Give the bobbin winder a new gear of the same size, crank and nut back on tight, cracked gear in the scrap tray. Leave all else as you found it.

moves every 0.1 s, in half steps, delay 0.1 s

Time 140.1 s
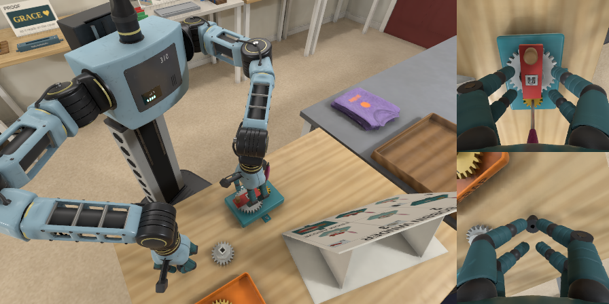C548 R461660301500600500400500500014t519484630i519514630m481514630r481485630e387585307 L509655350500600500451500587046t519531631i519469631m481469631r481531631e517588426

R499510503500458500500 L454466588500498500500
R501510502500456500500 L447482613501498502500
R502510504500456500500 L450488625501498502500e546476585
R500510504499456498500 L458488632e539474588
R499512503499458498500 L465486636503498501500e535478594
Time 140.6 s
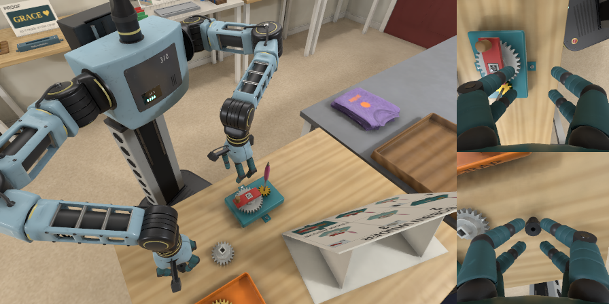C548 R462662301500600501405500467019t519482631i519518631m481518631r481482631e388586307 L500647368501600498449502586046t519531631i519469631m481469631r481531631e526581440

R499516503497464499500 L474482636503496503500e531486602
R499520503498472501500 L483480635e524486605
R501522502 L489482624
R499522503500492500500 L494486606504498500500
R499516503 L496490569
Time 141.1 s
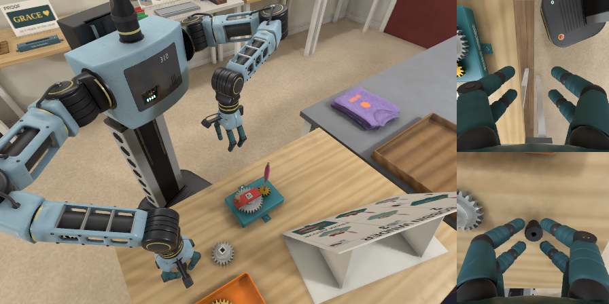C548 R462666302500600500417500445019t519482631i519518631m481518631r481482631e389587307 L495644396500600498448502585046t519531631i519469631m481469631r481531631e533577463

L498496536
L498498512503500501500
hold
hold
R498496501
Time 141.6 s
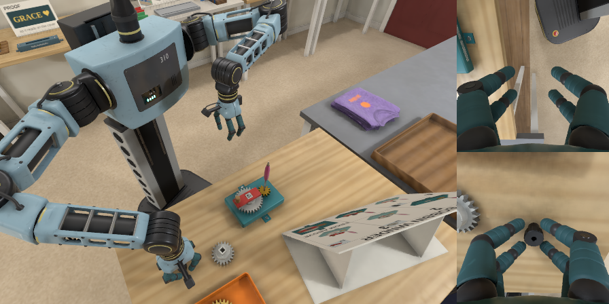C548 R462669302500600500417500444019t519482631i519518631m481518631r481482631e390588307 L495642405500600500447500585046t519531631i519469631m481469631r481531631e533576470

hold
hold
R500498500
hold
hold
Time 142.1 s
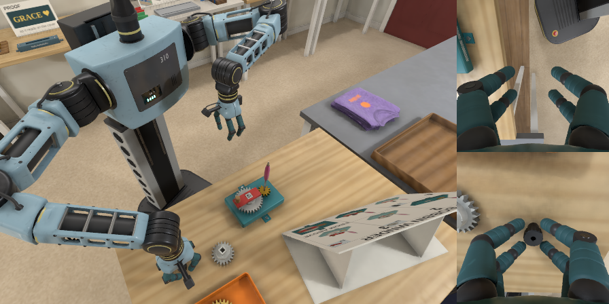C548 R461668301500600500417500444019t519482631i519518631m481518631r481482631e389588307 L495642405500600500447500585046t519531631i519469631m481469631r481531631e533576470

hold
Rt500505500i500496500m500495500r500505500
hold
Ri500496500m500495500r500505500
Rt500505500i500496500m500494500r500505500
Rt500505500i500496500m500495500r500505500
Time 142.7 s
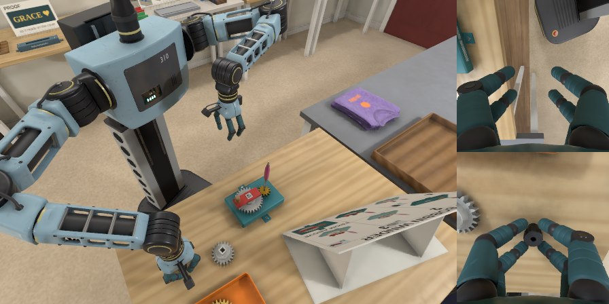C548 R462668301500600500417500444012t519487631i519514631m481514631r481486631e389588307 L495642405500600500447500585046t519531631i519469631m481469631r481531631e533576470

Rt500505500i500496500m500495500r500505500
Rt500505500i500496500m500494500r500505500
Rt500505500i500496500m500495500r500505500
Ri500496500r500505500
R499494503i500496500
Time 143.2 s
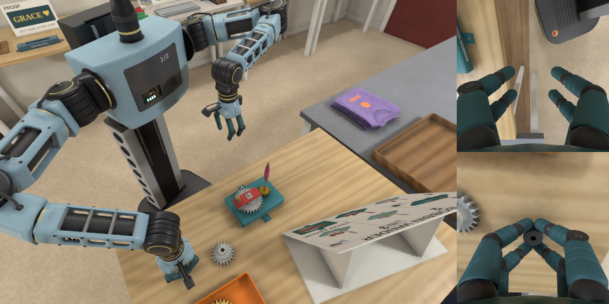C548 R462668301500600500417500444000t519493631i519509631m481507632r481492631e389588307 L495642405500600500447500585046t519531631i519469631m481469631r481531631e533576470

R499490503i500498499m500496498r500503498
R499482503t500505498i500494497m500491496r500508496
R499474503t500508496i500489494m500486493r500512493
R498466501t500509495i500487494m500485493r500514493
R498462501m500485493
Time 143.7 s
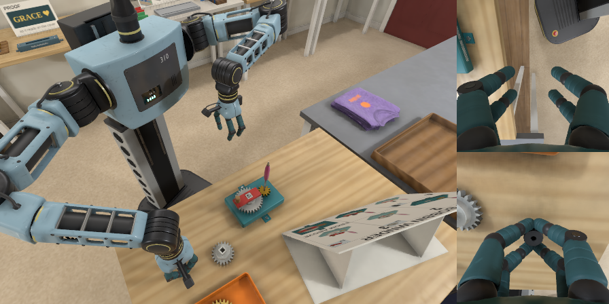C548 R462666301500600500417500444000t519495631i519508631m481506631r481494631e389587307 L495642405500600500447500585046t519531631i519469631m481469631r481531631e533576470

R499472503
R499484503
hold
hold
hold
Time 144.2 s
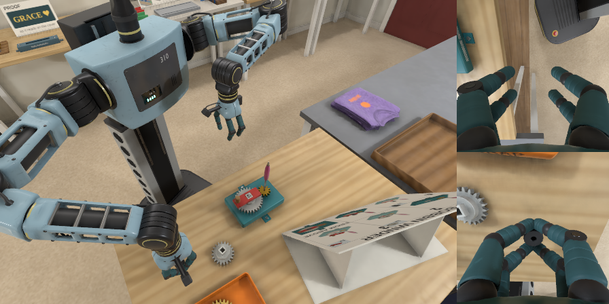C548 R461661301500600500417500444000t519496630i519507631m481505631r481494631e387586307 L495642405500600500447500585046t519531631i519469631m481469631r481531631e533576470

R520486522500490500500
R540472544500476500500e544482497
R562460565500464500500
R573456576500458500500
R579454582500456500500
R580456584500454500500
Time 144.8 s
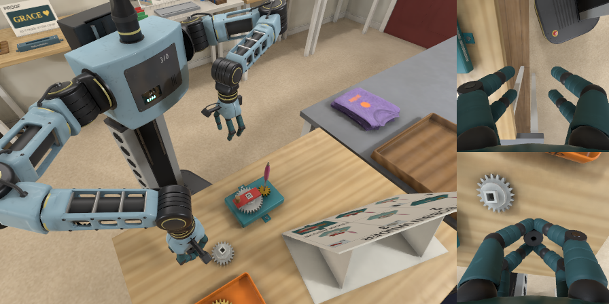C548 R471655310500600500429500430000t519496630i519507631m481505631r481494631e396583307 L495642405500600500447500585046t519531631i519469631m481469631r481531631e533577470

R578458584500454500500
R578460584499454498500
R580462584499454498500e591478525
R583466585501454497500
R584470587502454499500
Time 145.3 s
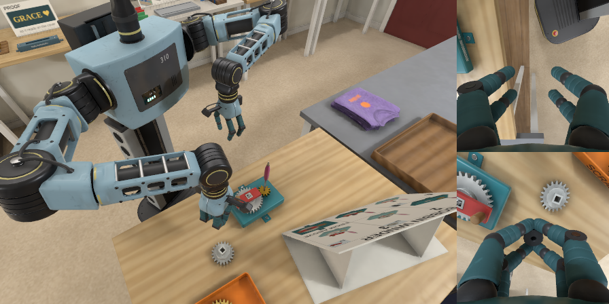C548 R489646328500600499457499410000t519496630i519507631m481505631r481494631e416578310 L495642405500600500447500585046t519531631i519469631m481469631r481531631e533576470

R581476585502456499500
R577490581500458500500
R566504570499462498500
R544524549499472498500
R522536526501482497500
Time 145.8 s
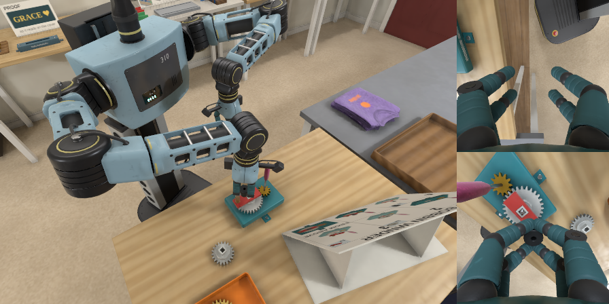C548 R506643346499600500489500401000t519496630i519507631m481505631r481494631e436577319 L495642405500600500447500585046t519531631i519469631m481469631r481531631e533576470

R506536508501490497500
R501528502
R498522501
R498518501
R498512501
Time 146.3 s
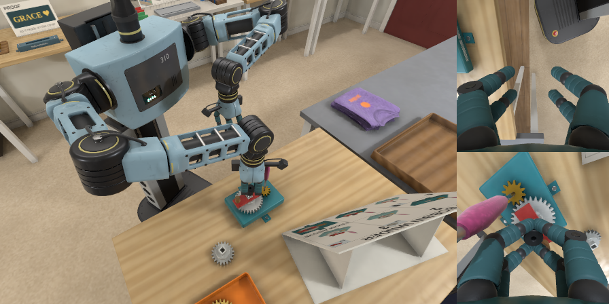C548 R510649349500600500498500400000t519496630i519507631m481505631r481494631e440581321 L495642405500600500447500585046t519531631i519469631m481469631r481531631e533576470

R497506499
hold
R497500499
hold
hold
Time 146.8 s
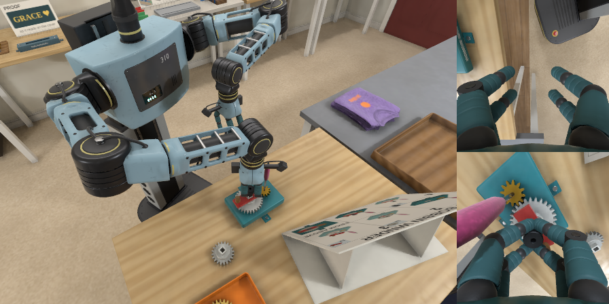C548 R510651349500600500498500400000t519496630i519507631m481505631r481494631e440582321 L495642405500600500447500585046t519531631i519469631m481469631r481531631e533576470

hold
hold
R497498499
hold
hold
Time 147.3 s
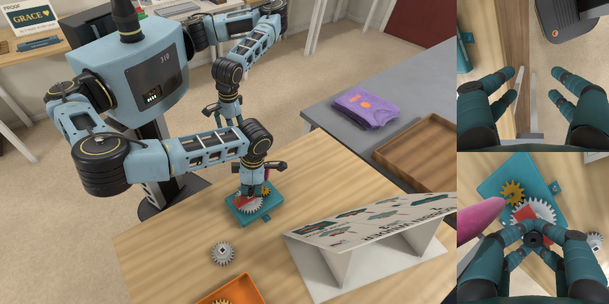C548 R510651349500600500498500400000t519496630i519507631m481505631r481494631e440581321 L495642405500600500447500585046t519531631i519469631m481469631r481531631e533576470

hold
R498492501
R498486501
hold
R496492502
